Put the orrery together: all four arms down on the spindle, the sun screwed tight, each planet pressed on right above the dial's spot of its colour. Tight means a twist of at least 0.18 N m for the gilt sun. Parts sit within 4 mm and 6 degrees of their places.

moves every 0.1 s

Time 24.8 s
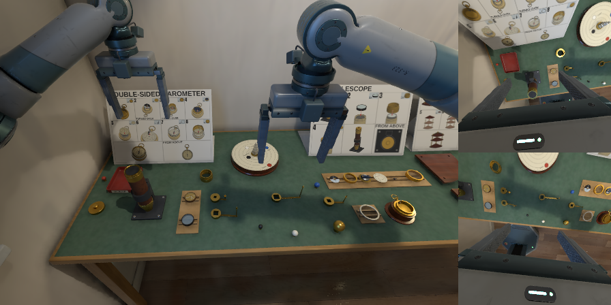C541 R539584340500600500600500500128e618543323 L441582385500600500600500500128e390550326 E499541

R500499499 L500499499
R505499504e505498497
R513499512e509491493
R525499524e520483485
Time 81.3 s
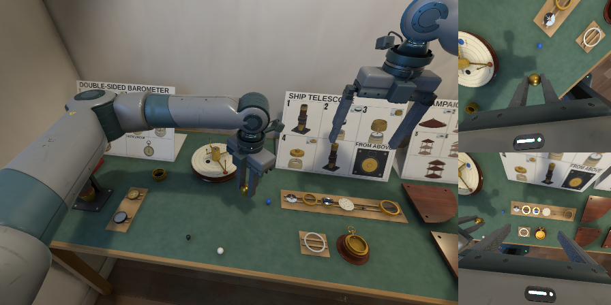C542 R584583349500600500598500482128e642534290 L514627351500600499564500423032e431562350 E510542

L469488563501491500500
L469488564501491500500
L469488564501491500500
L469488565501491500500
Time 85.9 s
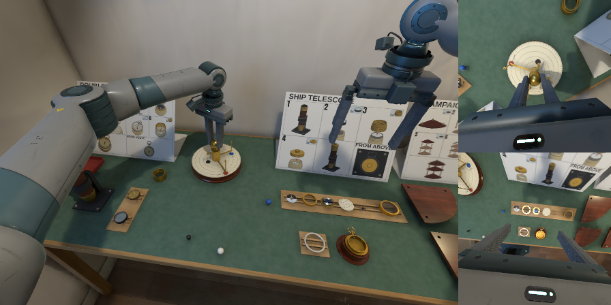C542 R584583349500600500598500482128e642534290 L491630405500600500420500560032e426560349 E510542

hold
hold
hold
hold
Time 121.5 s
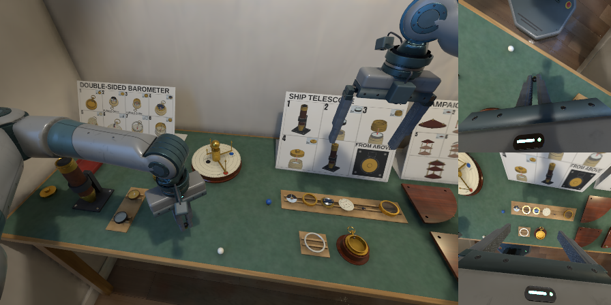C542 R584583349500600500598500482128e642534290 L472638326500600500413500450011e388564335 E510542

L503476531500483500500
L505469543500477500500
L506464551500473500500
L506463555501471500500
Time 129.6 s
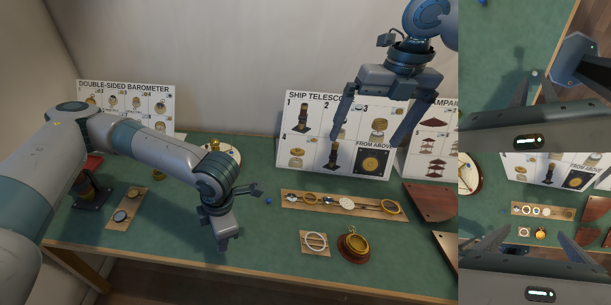C542 R584581349500600500598500482128e642533290 L496641315500600500534500406032e419569347 E510542

L499533498
L499527499
L499518499
L500511499
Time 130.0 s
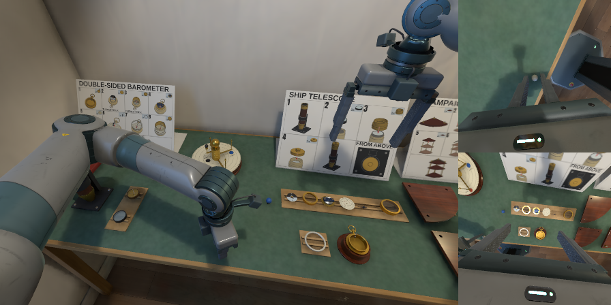C542 R584581349500600500598500482128e642533290 L496650315500600500534500406032e418575345 E510542

L500507499
L500504499
hold
L499501499
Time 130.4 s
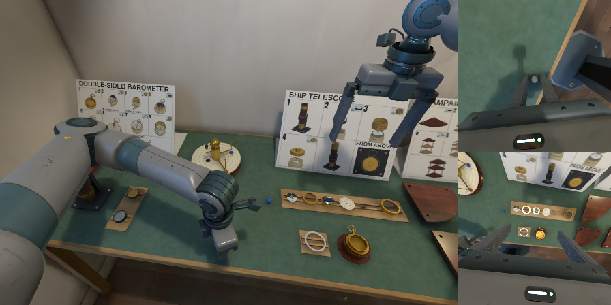C542 R584581349500600500598500482128e642533290 L496652315500600500534500406032e418577345 E510542

hold
L499500499500500500468
hold
hold
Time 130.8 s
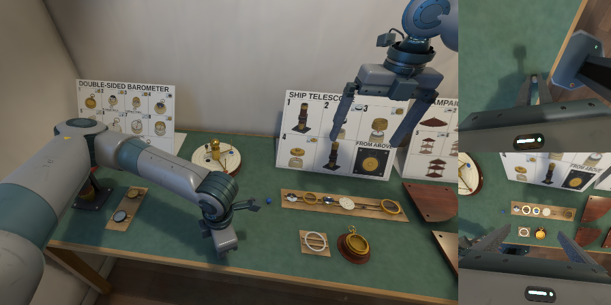C542 R584581349500600500598500482128e642533290 L496653314500600500534500406016e418577345 E510542

hold
L500494499
L500485499
L500472499
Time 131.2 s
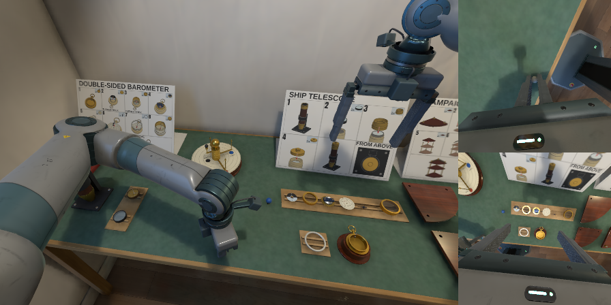C542 R584581349500600500598500482128e642533290 L496650314500600500534500406015e418576345 E510542

L500459500
L500456499
L500462499
L500474498500500500500
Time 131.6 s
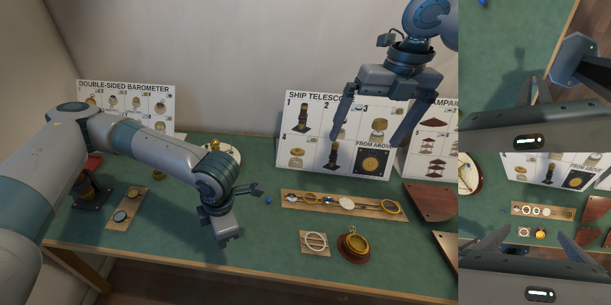C542 R584581349500600500598500482128e642533290 L497638315500600500534500406015e419568347 E510542

hold
hold
hold
hold
L498495509
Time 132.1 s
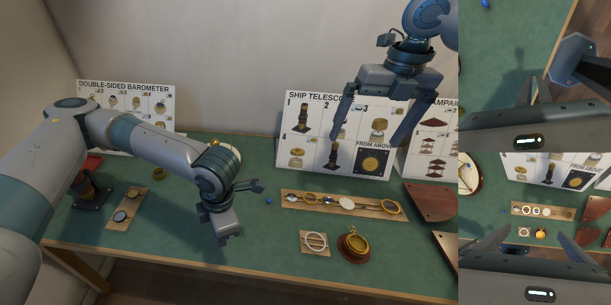C542 R584581349500600500598500482128e642533290 L497635314500600500534500406015e419566347 E510542

L496489519
L494481535
L492475547e479477495
L492470556e477474495
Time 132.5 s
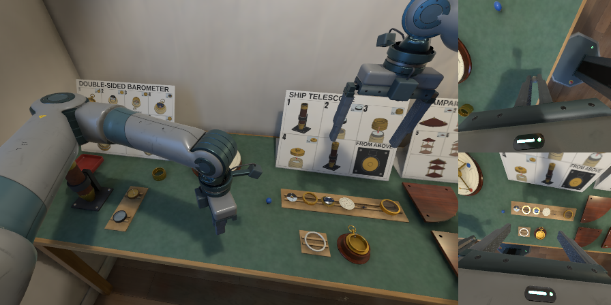C542 R584581349500600500598500482128e642533290 L495631323500600499534500406015e414561346 E510542

L491468560e481474495
L491469562e484477496
L492469563
L491472563
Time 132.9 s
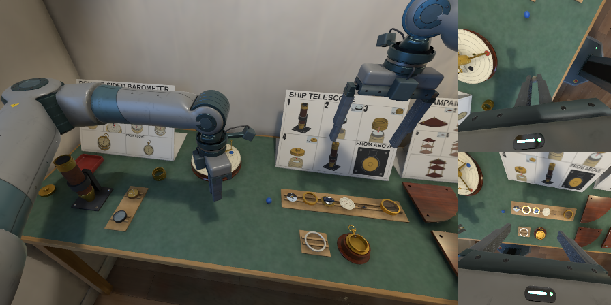C542 R584581349500600500598500482128e642533290 L493622341500600499534499406015e409553345 E510542

L491474564
L490478565
L490481567
L491487568
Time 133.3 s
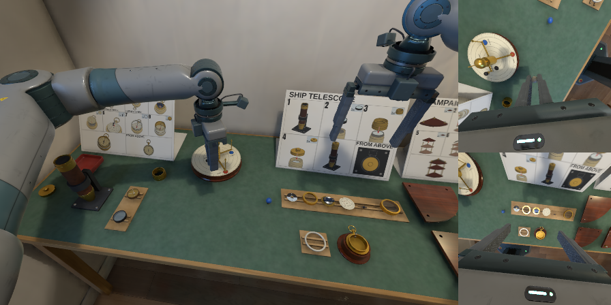C542 R584581349500600500598500482128e642533290 L491615361500600499534499406015e408550345 E510542

L491491568e515496505
L491497568e519498506
L491501568e523500507
L491505567e528504508
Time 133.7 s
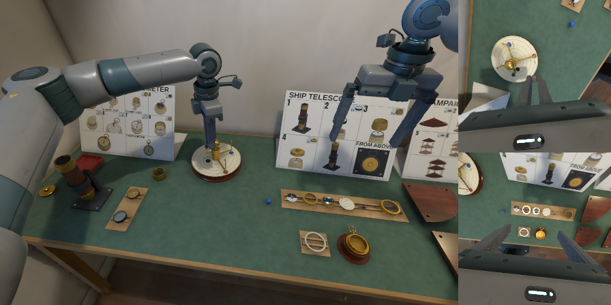C542 R584582349500600500598500482128e642533290 L488612384500600498534498406015e413549346 E510542

L490507566e533505509
L491510563e536506508
L492513559e540507508
L494516548
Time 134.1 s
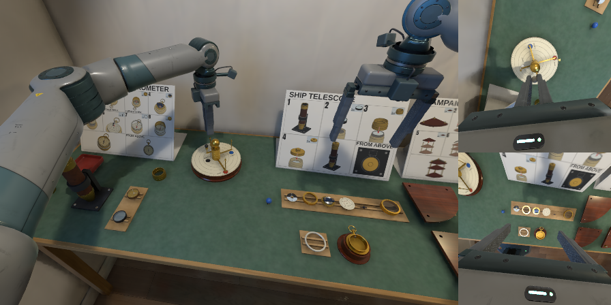C542 R584581349500600500598500482128e642533289 L486615407500600498534498406015e424550349 E510542

L496519534
L498520520
L499519509
L499517502
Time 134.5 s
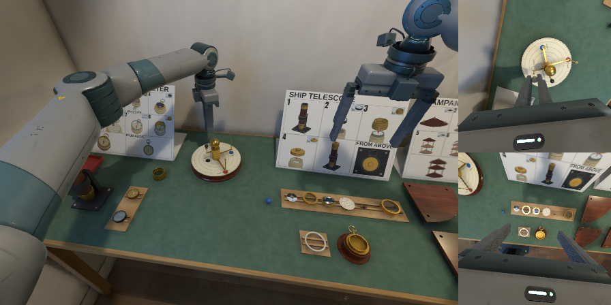C542 R584581349500600500598500482128e642533289 L485620416500600499534499406015e431553350 E510542

L499514499
L499509499
hold
hold
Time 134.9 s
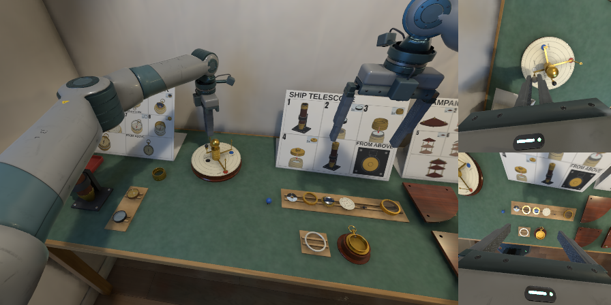C542 R584581349500600500598500482128e642533289 L484625416500600500534500406015e431555350 E510542

hold
hold
L500505499
L499511499
L499515499
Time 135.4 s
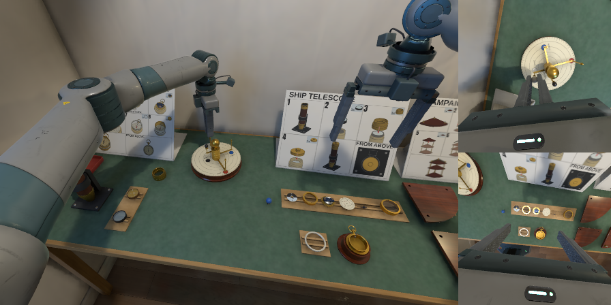C542 R584581349500600500598500482128e642533289 L484626416500600500534500406015e431556350 E510542

L499514499
L499509499
hold
hold
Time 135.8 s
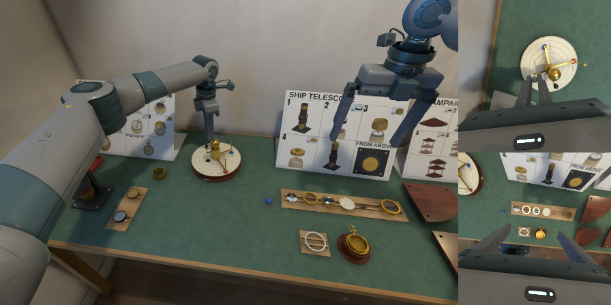C542 R584581349500600500598500482128e642533290 L484629417500600500534500406015e431558350 E510542

L499504499
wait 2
L499502498
L499501498
L499500498
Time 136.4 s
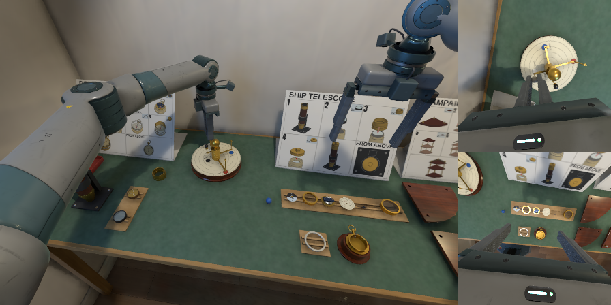C542 R584581349500600500598500482128e642533290 L484629417500600500534500406015e431558350 E510542

hold
hold
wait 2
L499501498
L499502498500500500515
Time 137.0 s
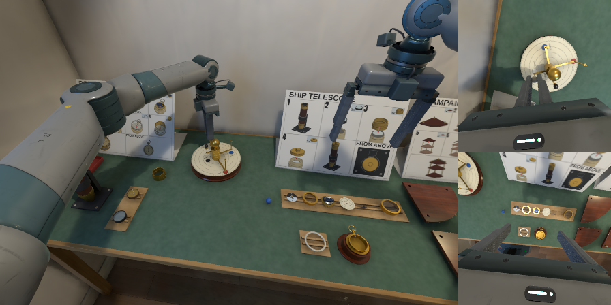C542 R584581349500600500598500482128e642533289 L484629417500600500534500406015e431558350 E510542

L499503498500500500513
hold
hold
L500497499
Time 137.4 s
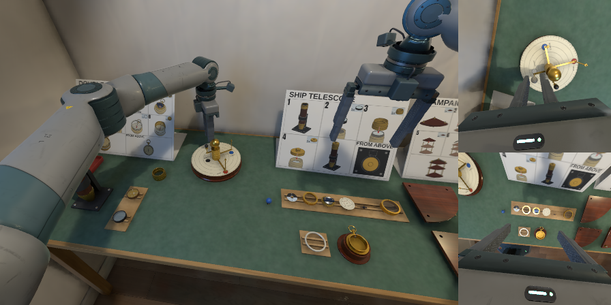C542 R584581349500600500598500482128e642533289 L484630416500600500534500406028e431559350 E510542

L500489499
L501478498
L504465495e503480501
L509458489500500500506
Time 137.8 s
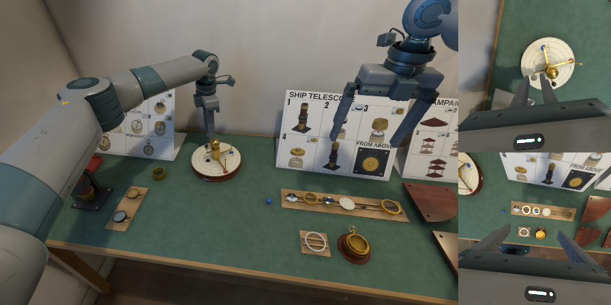C542 R584581349500600500598500482128e642533289 L485623416500600500534500406028e430556350 E510542

L519460477
L529468466
L537478456
L541484451
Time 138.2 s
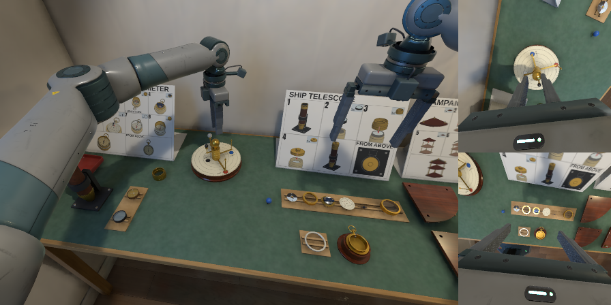C542 R584581349500600500598500482128e642533289 L494614406500600500534501406034e430550350 E510542

L543490449e507496500
L543495447e511498501
L544500447e517501502
L544505446e519505502
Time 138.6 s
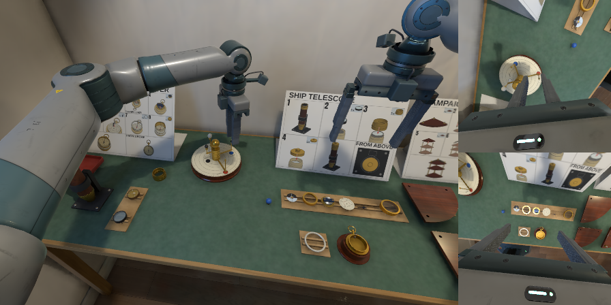C542 R584582349500600500598500482128e642533290 L508613389500600501534501406034e432549350 E510542

L543510448e522506502
L542515449
L542521450
L541524451
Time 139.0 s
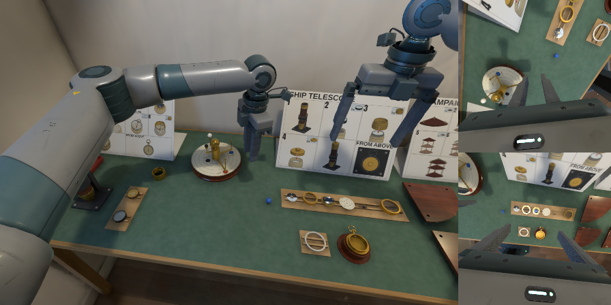C542 R584581349500600500598500482128e642533290 L522617373499600500534501406034e439550351 E510542

L540527452
L537530455
L532535462
L525537471
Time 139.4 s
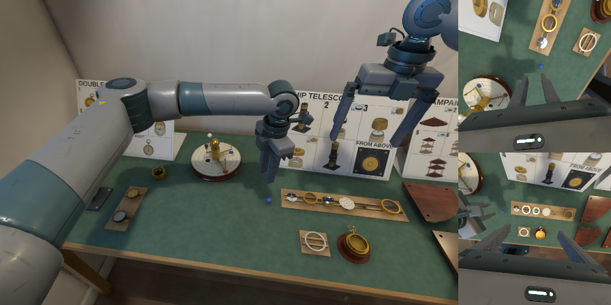C542 R584581349500600500598500482128e641533290 L532626361499600500534500406034e448556351 E510542

L516534481e516519498
L507527490e507516498
L502516495e503509499
hold
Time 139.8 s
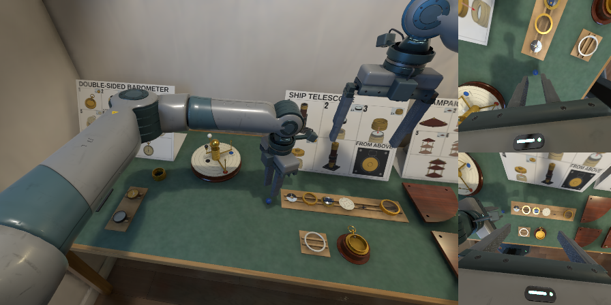C542 R584582349500600500598500482128e641533290 L537637356499600500534500406034e452562350 E510542

hold
hold
hold
L499507498
L499516498
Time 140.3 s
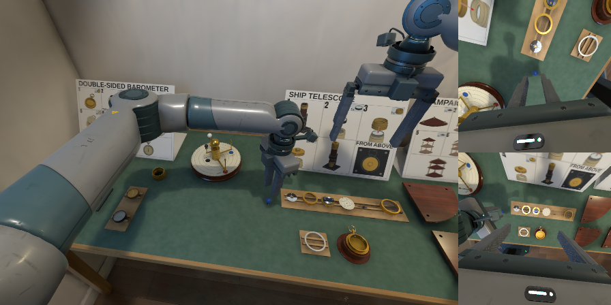C542 R584581349500600500598500482128e641533290 L537636356500600500534500406034e452562350 E510542

L499528497
L499534497
L499533498
L499526498
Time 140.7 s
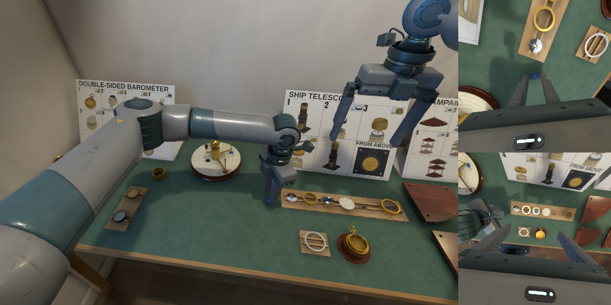C542 R584581349500600500598500482128e641533290 L537647355499600499534500406034e453568349 E510542

L499517499
L498510499
L499506499
L499504500
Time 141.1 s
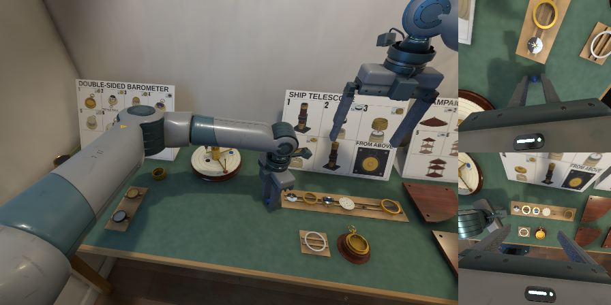C542 R584581349500600500598500482128e641533290 L537651355500600500534500406034e453572349 E510542

L499503500
hold
L499500499
L499499499500500500466
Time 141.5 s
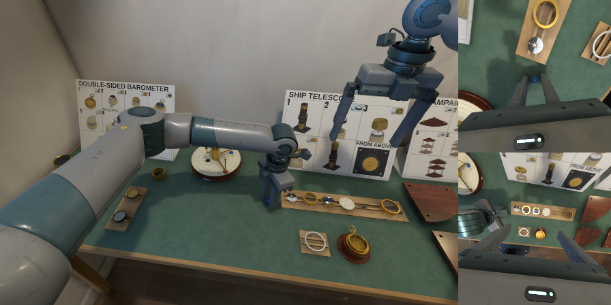C542 R584581349500600500598500482128e641533290 L537652355500600500534500406034e453572349 E510542

hold
hold
hold
L499497499
L499489499
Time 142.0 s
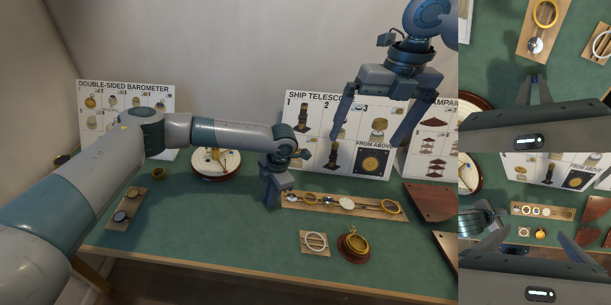C542 R584581349500600500598500482128e641533290 L537652355499600500534500406018e453572349 E510542

L499479499
L499465499
L499456499e500472504
L499458498e499474503
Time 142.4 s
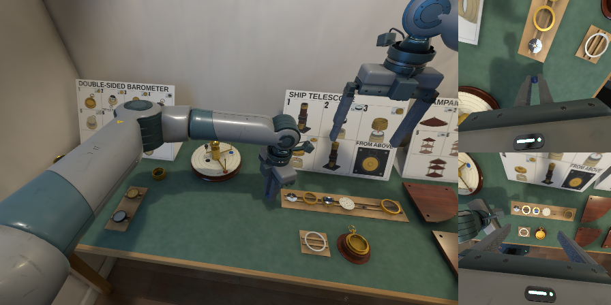C542 R584581349500600500598500482128e641533290 L537644355500600500534500406017e452567349 E510542

L499467499
L499480499
hold
hold
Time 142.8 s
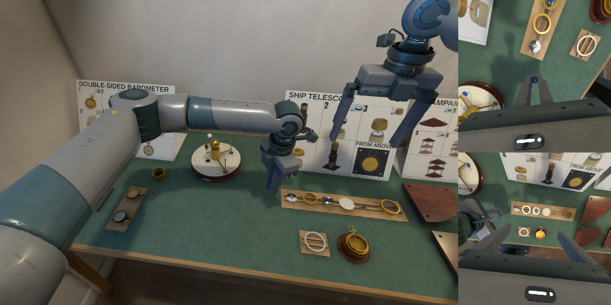C542 R584581349500600500598500482128e641533290 L537636355500600500534500406017e452562350 E510542

hold
hold
L495493506
L491485514
L484474526
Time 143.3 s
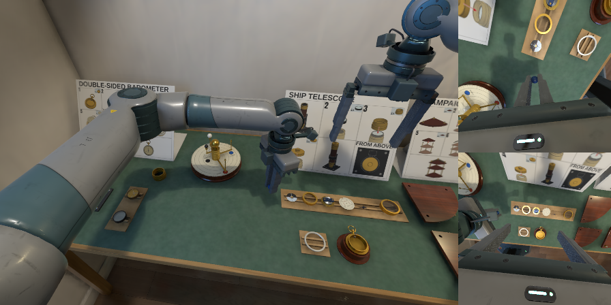C542 R584582349500600500598500482128e641533290 L536634357500600500534500406017e451561350 E510542

L479466536
L474462542
L472461546
L470462549
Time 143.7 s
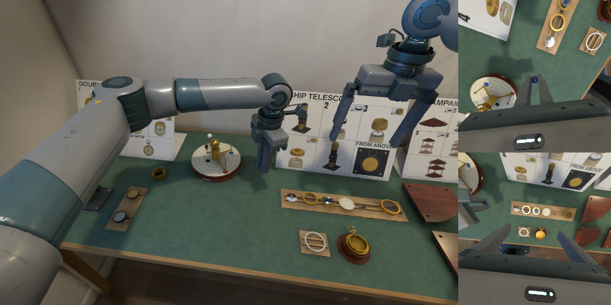C542 R584582349500600500598500482128e642533290 L529623369500600499534499406017e446555351 E510542

L470466551
L468471554501500500500e493484500
L468479556e496486499
L467489558
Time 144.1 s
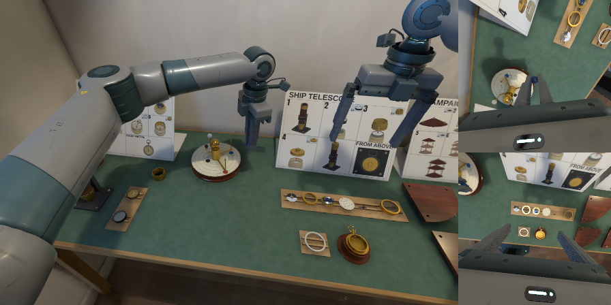C542 R584582349500600500598500482128e642533290 L521614384500600499534499406017e443549351 E510542

L466498558
L467506555
L470512550
L477517538
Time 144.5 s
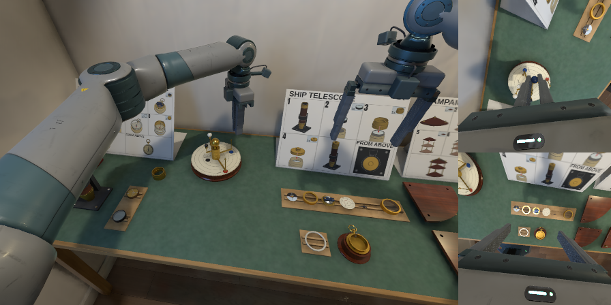C542 R584581349500600500598500482128e642533289 L510613405500600499534499406017e444549350 E510542

L484520526
L490521514
L495519506
L498517502
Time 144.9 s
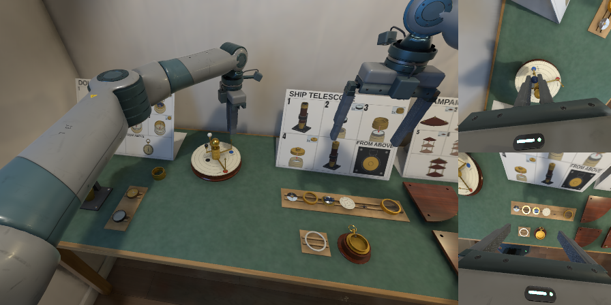C542 R584581349500600500598500482128e642533289 L506619412500600500534500406017e446553350 E510542

L499514500
L499509499
hold
hold
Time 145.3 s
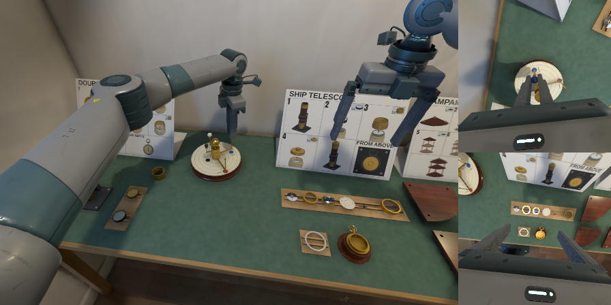C542 R584581349500600500598500482128e642533289 L506624412500600500534500406017e447555350 E510542

hold
hold
L499506499
L499511500
L499515499
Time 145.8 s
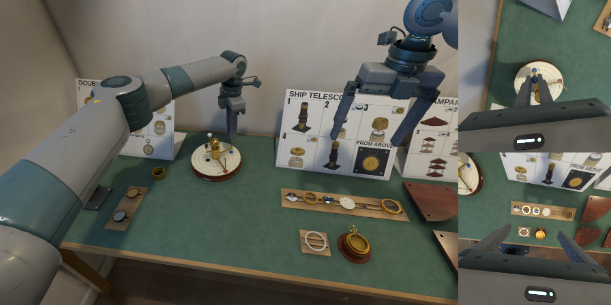C542 R584581349500600500598500482128e642533289 L506625412500600500534500406017e447556351 E510542

L498514499e504506499
L498509499
L499506499
hold
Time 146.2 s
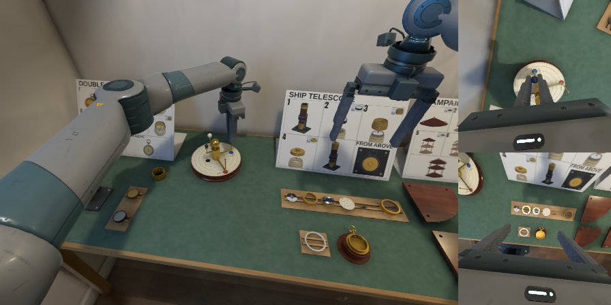C542 R584581349500600500598500482128e642533290 L506629413500600500534500406017e447557351 E510542

hold
hold
L499502499
L499500499
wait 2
L499499499
